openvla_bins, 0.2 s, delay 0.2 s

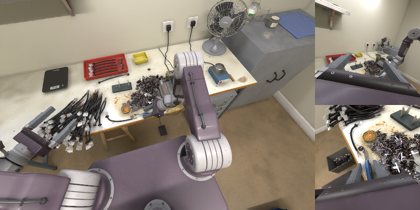R -75 55 894, -67 36 65, 4 -85 52, 39. L -377 45 558, 46 -72 52, 88 41 -22, 110. Camera 1571, 0 -52 -86

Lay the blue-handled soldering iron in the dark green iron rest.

128 128 128 128 128 128 1 128 128 128 128 128 128 255
